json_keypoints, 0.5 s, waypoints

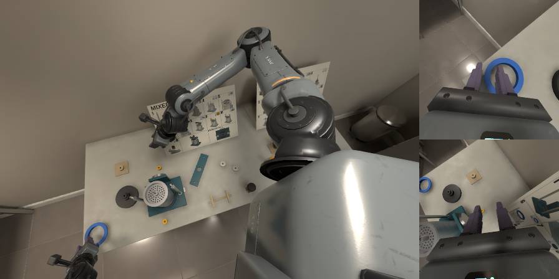R 470 -299 224, 58 8 -81, 13 -99 0, 34. L 667 150 33, 63 -23 -74, -34 -94 0, 32. Camera 174 -61 849, 10 -43 -90, -97 -22 0
{"right": {"points": [399.6, -308.7, 321.1, 466.0, -272.8, 224.0, 473.1, -326.0, 224.0]}, "left": {"points": [591.3, 176.8, 121.4, 658.4, 125.4, 32.4, 676.0, 174.0, 32.6]}}

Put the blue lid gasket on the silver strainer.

{"right": {"points": [400.5, -308.6, 321.0, 467.0, -272.6, 224.0, 474.1, -325.8, 224.0]}, "left": {"points": [592.1, 177.0, 110.9, 663.0, 135.6, 22.0, 673.4, 164.4, 22.2]}}
